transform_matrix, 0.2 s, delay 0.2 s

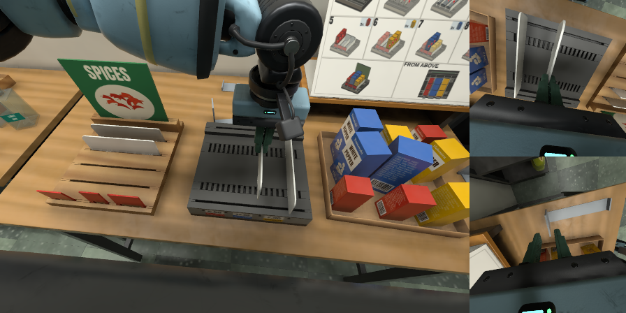R 511 -578 952, 0 0 -100, -100 2 0, 26. L 445 -27 966, -1 1 -100, 1 100 1, 2. Base. Camera 196 6 1273, 58 5 -81, 8 -100 0
right matrix: -0.017 -1.000 -0.003 0.511 -1.000 0.017 -0.003 -0.578 0.003 0.003 -1.000 0.952; gripper: 0.026
left matrix: -1.000 0.015 -0.012 0.445 0.015 1.000 0.007 -0.027 0.012 0.007 -1.000 0.966; gripper: 0.002
base: 0.000 0.000 0.000

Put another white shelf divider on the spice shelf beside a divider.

right matrix: -0.016 -1.000 -0.002 0.511 -1.000 0.016 -0.002 -0.577 0.002 0.002 -1.000 0.952
left matrix: -1.000 0.014 -0.010 0.445 0.014 1.000 0.001 -0.036 0.010 0.001 -1.000 0.932; gripper: 0.000
